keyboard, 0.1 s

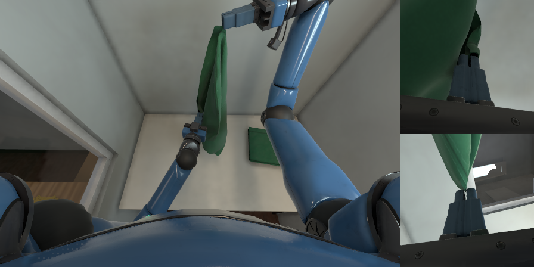R 67 154 434, -97 18 -17, 17 0 -99, 3. L -2 516 424, 21 9 97, -98 0 21, 2. Base. Head 0 57. Camera 956, 0 84 54, 100 0 0

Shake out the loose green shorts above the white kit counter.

R> z2 L> x2
